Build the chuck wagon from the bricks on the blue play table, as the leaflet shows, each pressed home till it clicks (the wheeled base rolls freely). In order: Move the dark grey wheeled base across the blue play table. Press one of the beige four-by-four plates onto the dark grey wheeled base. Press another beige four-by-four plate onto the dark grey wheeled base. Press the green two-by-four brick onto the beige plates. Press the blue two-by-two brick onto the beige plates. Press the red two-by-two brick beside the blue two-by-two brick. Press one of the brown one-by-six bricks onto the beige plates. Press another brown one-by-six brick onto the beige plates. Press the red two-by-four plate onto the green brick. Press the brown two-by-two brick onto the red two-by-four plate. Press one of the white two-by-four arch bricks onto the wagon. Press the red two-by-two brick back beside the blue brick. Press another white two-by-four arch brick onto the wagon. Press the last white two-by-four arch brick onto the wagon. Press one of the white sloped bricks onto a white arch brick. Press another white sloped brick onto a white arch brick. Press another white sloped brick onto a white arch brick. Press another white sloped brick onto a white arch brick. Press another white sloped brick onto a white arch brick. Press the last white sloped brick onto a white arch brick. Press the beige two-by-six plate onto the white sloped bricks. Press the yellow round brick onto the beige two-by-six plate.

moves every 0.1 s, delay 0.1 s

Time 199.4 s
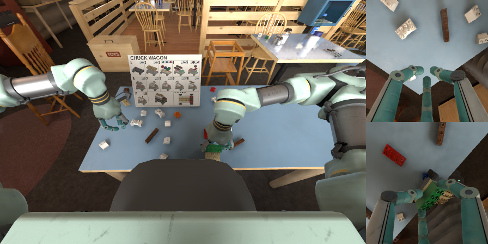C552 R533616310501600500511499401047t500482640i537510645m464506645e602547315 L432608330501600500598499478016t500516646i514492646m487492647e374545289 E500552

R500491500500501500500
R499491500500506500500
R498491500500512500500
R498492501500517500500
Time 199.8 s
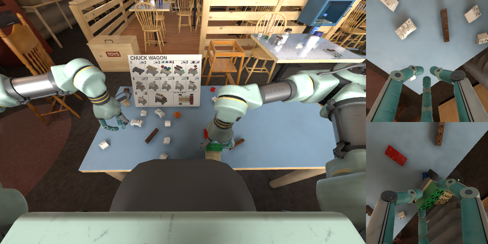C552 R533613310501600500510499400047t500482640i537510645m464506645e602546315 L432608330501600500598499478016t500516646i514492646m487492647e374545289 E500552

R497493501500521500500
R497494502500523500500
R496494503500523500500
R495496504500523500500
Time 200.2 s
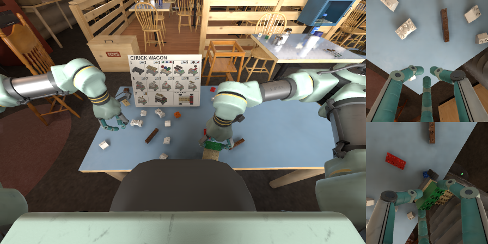C552 R532611311501600499489500401047t500482640i537510645m464506645e602546315 L432608330501600500598499478016t500516646i514492646m487492647e374545289 E500552

R495497504501523500500
R495497504501524500500
R495497505501524500500
R494498505500524500500
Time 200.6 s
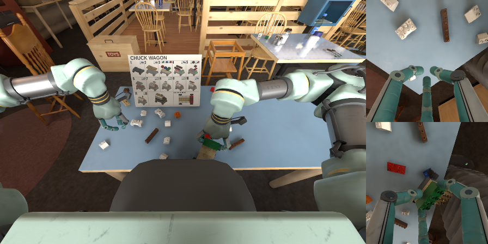C552 R531611312501600500465500406047t500482640i537510645m464506645e600548316 L432608330501600500598499478016t500516646i514492646m487492647e374545289 E500552

R494499505500524501500
R494499504500524501500
R495499504500523500500
R495499504500523500500
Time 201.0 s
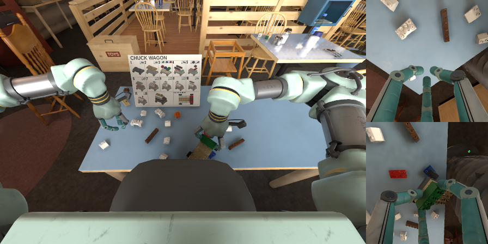C552 R529611314500600500442500419047t500482640i537510645m464506645e599550317 L432608330501600500598499478016t500516646i514492646m487492647e374545289 E500552

R495499504500523500500
R495498504500524500500
R495498504500524500500
R495498504501524500500
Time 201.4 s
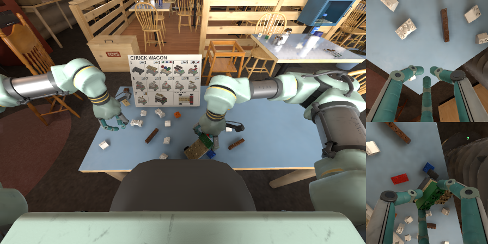C552 R527611316500600500423500436047t500482640i537510645m464506645e597552318 L432608330501600500598499478016t500516646i514492646m487492647e374545289 E500552

R495499504500524500500
R495500504500523500500
R494501504500523500500
R494502503501523500500
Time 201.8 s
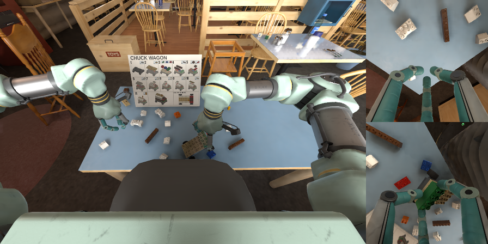C552 R525610317501600499409500458047t500482640i537510645m464506645e595554319 L432608330501600500598499478016t500516646i514492646m487492647e374545289 E500552

R495502502501523500500
R496503501500518500500
R496504501500511501500
R496505500
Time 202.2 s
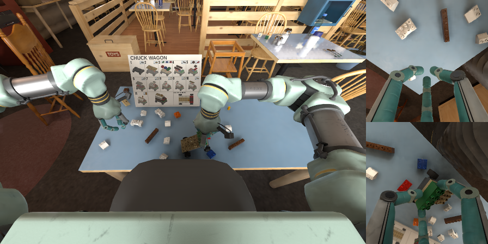C552 R523612319501600500402501481047t500482640i537510645m464506645e593557319 L432608330501600500598499478016t500516646i514492646m487492647e374545289 E500552

R497506500
R497506499
R498506499
R499506498
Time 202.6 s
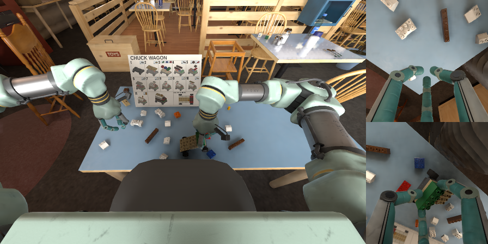C552 R522614319500600500401500485047t500482640i537510645m464506645e592559320 L432608330501600500598499478016t500516646i514492646m487492647e374545289 E500552

R499506498
R499505498
R499505498
R499504499
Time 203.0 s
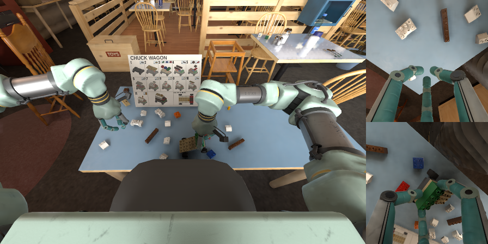C552 R521616319500600500401500485047t500482640i537510645m464506645e591561320 L432608330501600500598499478016t500516646i514492646m487492647e374545289 E500552

R499503499
hold
hold
hold
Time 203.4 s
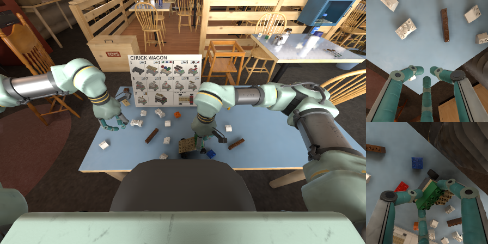C552 R520617318500600500401500485047t500482640i537510645m464506645e591562320 L432608330501600500598499478016t500516646i514492646m487492647e374545289 E500552

hold
hold
hold
hold
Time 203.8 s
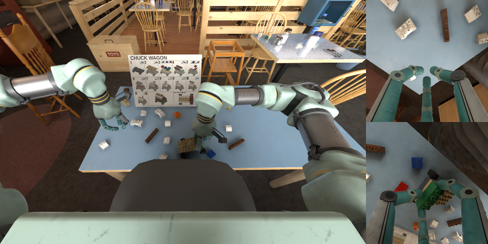C552 R520618318500600500401500485047t500482640i537510645m464506645e591562320 L432608330501600500598499478016t500516646i514492646m487492647e374545289 E500552

hold
hold
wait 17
R501501499
R501502499
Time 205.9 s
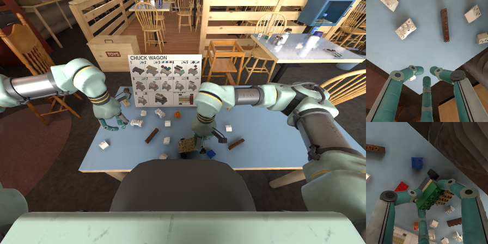C552 R520618318500600500401500485047t500482640i537510645m464506645e591562320 L432608330501600500598499478016t500516646i514492646m487492647e374545289 E500552

R501504499
R501505499
R501505499
R501505499
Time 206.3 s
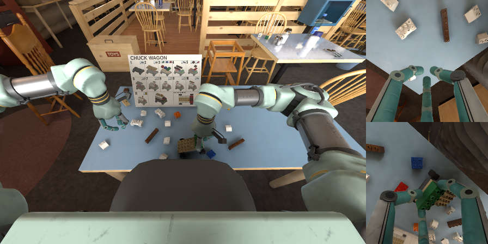C552 R520619319500600500401500485047t500482640i537510645m464506645e591563320 L432608330501600500598499478016t500516646i514492646m487492647e374545289 E500552

R501505498
R501506498
R501506498
R501506499
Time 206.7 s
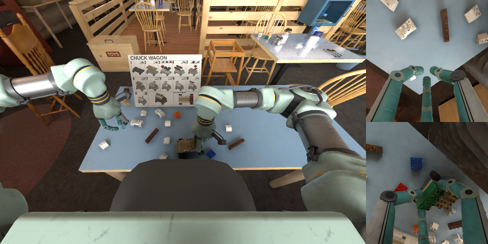C552 R521621318500600500401500485047t500482640i537510645m464506645e591564319 L432608330501600500598499478016t500516646i514492646m487492647e374545289 E500552

R501505499
R501505499
R500505498
R500506499
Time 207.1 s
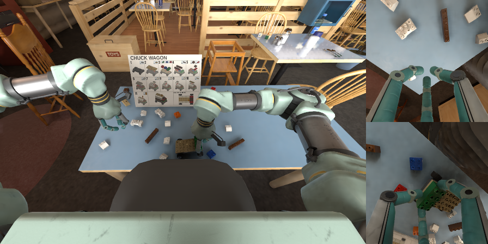C552 R521623318500600500401500485047t500482640i537510645m464506645e591566319 L432608330501600500598499478016t500516646i514492646m487492647e374545289 E500552

R501506499
R501506499
R501505499
R501505499
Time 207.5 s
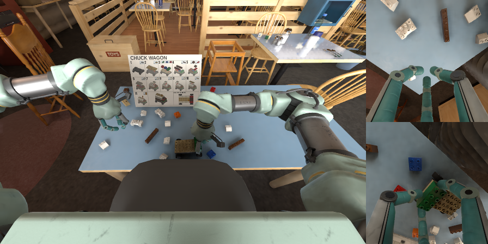C552 R521625318500600500401500485047t500482640i537510645m464506645e591567319 L432608330501600500598499478016t500516646i514492646m487492647e374545289 E500552

R501505499
R500505499
R500504499
R500503499e498499501
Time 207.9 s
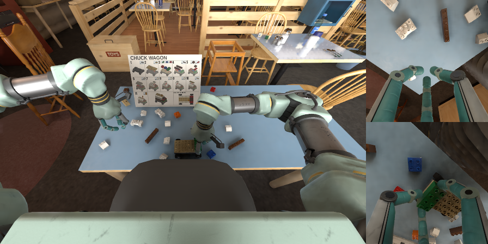C552 R521627318500600500401500485047t500482640i537510645m464506645e591568319 L432608330501600500598499478016t500516646i514492646m487492647e374545289 E500552

hold
R501501499
hold
R501501499
